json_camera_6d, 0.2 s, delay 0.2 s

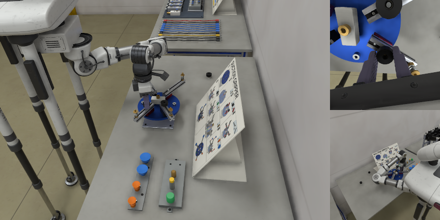R -76 -28 1116, 5 77 64, 16 62 -77, 28. Base. Camera 820, -5 -77 -63
{"arm": {"position": [-0.076, -0.028, 1.116], "rotation": [0.986, -0.140, 0.087, 0.156, 0.622, -0.767], "gripper": 0.028}, "base": [0.000, 0.000, 0.000]}

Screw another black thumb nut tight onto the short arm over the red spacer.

{"arm": {"position": [-0.076, -0.027, 1.117], "rotation": [0.994, 0.022, -0.110, -0.099, 0.638, -0.764], "gripper": 0.022}, "base": [0.000, 0.000, 0.000]}
